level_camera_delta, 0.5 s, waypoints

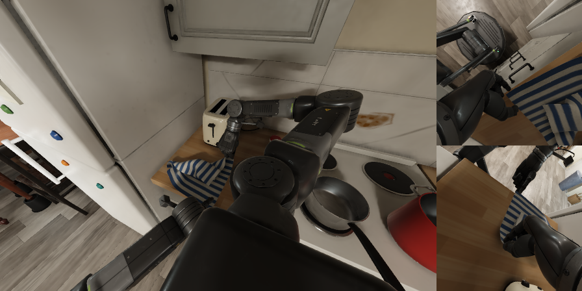R 64 491 474, 13 97 21, -52 25 -82, 0, tips 15 39 125, 20 52 126, 7 45 63, -10 43 56, -22 42 51. L -33 552 263, 36 49 79, 20 -87 45, 25, tips 15 -20 124, 15 -75 126, 6 -43 75, -10 -40 67, -21 -39 60. Camera 563, 0 67 74, 100 0 0

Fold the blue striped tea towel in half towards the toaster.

R500500500t502517494i499483493m500500500r500500500l500500500 L500497502499500500491t500495501i500507500m500500500r500500500l500500499
